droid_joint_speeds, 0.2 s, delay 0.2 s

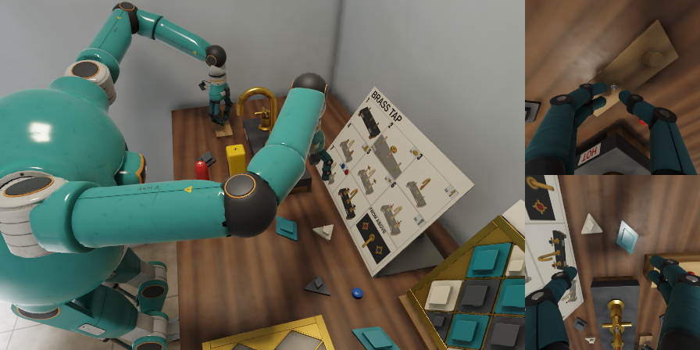R joints 109 44 -68 79 94 -98 -121, 557 -79 151, 0 0 -100, -100 -1 0, 104, tips 0 -61 146, 12 60 147, -12 60 147. L joints 105 103 -100 112 -81 68 75, 415 428 46, 0 0 -100, 70 72 0, 17, tips 0 18 146, 12 -16 147, -12 -16 146. Torso joints 424. Base. Camera 342 -656 692, 15 74 -65, 98 -21 -2

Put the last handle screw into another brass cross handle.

[0.00, 0.00, 0.00, 0.00, 0.00, 0.00, 0.00, 0.18, 0.000, 0.000, 0.000, 0.000, 0.000, 0.000, 0.000, 0.000, 0.000, -0.04, -0.02, -0.01, -0.02, -0.01, -0.05, -0.01, 0.87, 0.000, 0.000, 0.000, 0.000, 0.000, 0.000, 0.000, 0.000, 0.000, 0.000, 0.000, 0.000, 0.00]
